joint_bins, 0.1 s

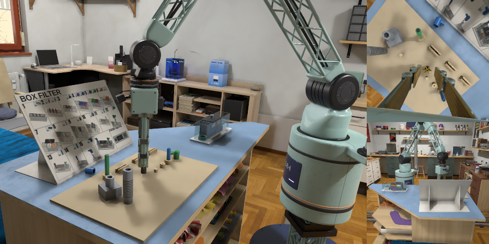R joints -10 39 109 -1 33 9, 753 121 69, 0 -1 -100, 2 -100 1, 49. Torso joints 31. Base. Camera 751 1014 465, -14 -95 -29, -99 13 6

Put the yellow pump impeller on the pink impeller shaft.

128 129 128 129 127 127 71 128 128 128 128
